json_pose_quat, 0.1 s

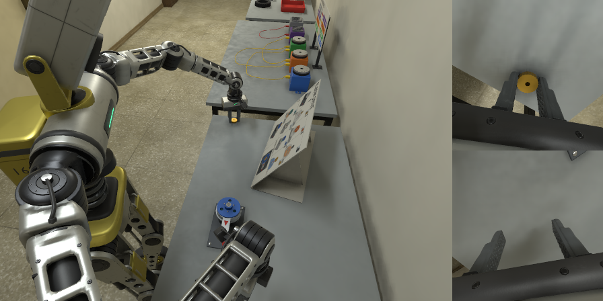R 380 -322 133, 0 0 -100, 64 77 0, 70. L 505 448 15, 0 0 -100, -100 -5 0, 28. Base. Camera 293 -525 786, 12 70 -70, 98 -18 0
{"right": {"position": [0.380, -0.322, 0.133], "rotation": [0.001, 0.341, 0.940, 0.000], "gripper": 0.070}, "left": {"position": [0.505, 0.448, 0.015], "rotation": [0.001, -0.725, 0.689, -0.001], "gripper": 0.028}, "base": [0.000, 0.000, 0.000]}

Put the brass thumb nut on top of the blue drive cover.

{"left": {"position": [0.505, 0.448, 0.020], "gripper": 0.019}}
